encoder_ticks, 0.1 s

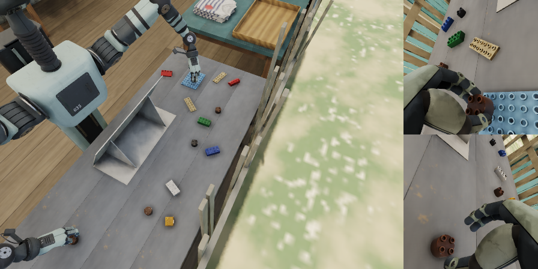R joints 143 42 -36 101 -36 -39 -100, 378 -410 61, 0 0 -100, 39 92 0, 50, tips 13 8 104, 20 71 105, 6 70 105, -8 34 55. L joints 144 48 -64 98 -58 -28 -85, 297 512 53, 0 0 -100, -78 63 0, 24, tips 13 -20 104, 20 -57 105, 4 -58 105, -8 -36 46. Torso joints 630. Base. Camera 830 -220 945, -28 43 -86, 83 55 1
3678,2531,1640,3196,1644,1599,912,50,13,8,104,20,71,105,6,70,105,-8,34,55,3686,2596,1320,3165,1383,1732,1080,24,13,-20,104,20,-57,105,4,-58,105,-8,-36,46,630,0,0,2048

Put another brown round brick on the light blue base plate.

3677,2531,1641,3195,1644,1599,912,50,13,9,104,20,71,105,6,71,105,-8,34,55,3675,2620,1324,3146,1386,1735,1076,9,15,-44,96,18,-45,101,4,-45,100,-8,-36,46,630,0,0,2048
